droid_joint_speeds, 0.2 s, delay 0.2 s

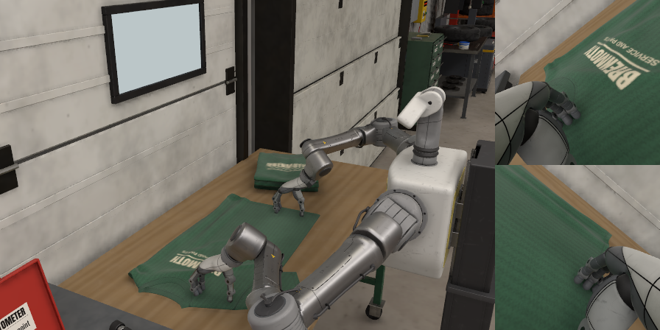R joints 53 73 -57 121 -130 68 -116, 550 -252 818, -1 0 -100, 100 4 -1, 80, tips 11 3 134, 25 99 136, 6 99 135, -11 100 131. L joints 28 75 -47 138 32 -73 74, 528 315 820, 0 0 -100, -100 -3 0, 80, tips 11 -3 134, 25 -99 135, 7 -99 135, -11 -100 132. Torso joints 619. Base. Camera -131 1348 1697, 44 -82 -37, -88 -47 -1

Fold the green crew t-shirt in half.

[0.00, 0.00, 0.00, 0.01, -0.01, 0.00, 0.00, 0.23, 0.000, 0.000, 0.000, 0.000, 0.000, 0.000, 0.000, 0.000, 0.000, 0.000, 0.000, 0.000, -0.02, -0.02, -0.01, -0.01, -0.03, 0.01, 0.00, 0.23, 0.000, 0.000, 0.000, 0.000, 0.010, 0.000, 0.000, 0.000, 0.000, 0.000, 0.000, 0.000, 0.000, 0.000, 0.000, 0.00]
